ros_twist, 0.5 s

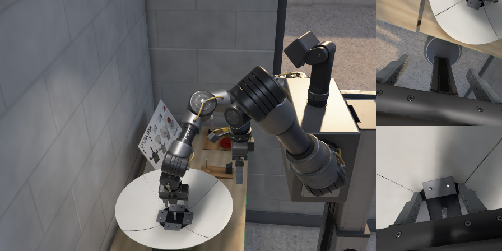R 531 -48 149, -2 -30 -95, -100 7 0, 70. L 301 125 469, 0 0 -100, 0 -100 0, 110. Base. Camera 361 1243 1351, 7 -84 -54, -100 -6 -3

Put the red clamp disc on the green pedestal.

right_twist: {linear: {x: -0.070, y: -0.203, z: 0.128}, angular: {x: 0.10, y: -0.02, z: -0.09}}
right_gripper: {position: 0.070}
left_twist: {linear: {x: 0.000, y: 0.000, z: 0.000}, angular: {x: 0.00, y: 0.00, z: 0.00}}
left_gripper: {position: 0.110}
cmd_vel: {linear: {x: 0.000, y: 0.000}, angular: {z: 0.000}}
